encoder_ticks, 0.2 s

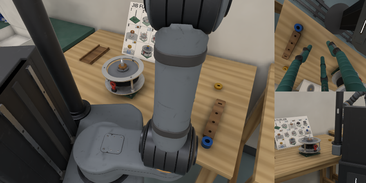R joints 8 -83 1 136 -13 50 -75, 273 196 120, 0 0 -100, -68 -73 0, 64. Torso joints 697. Base. Camera 174 -219 631, -5 71 -70, 100 1 -6
2139,1102,2055,3595,1899,2621,1193,64,697,0,0,2048

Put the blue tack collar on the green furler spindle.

2241,1138,2080,3605,1912,2574,1019,64,697,0,0,2048
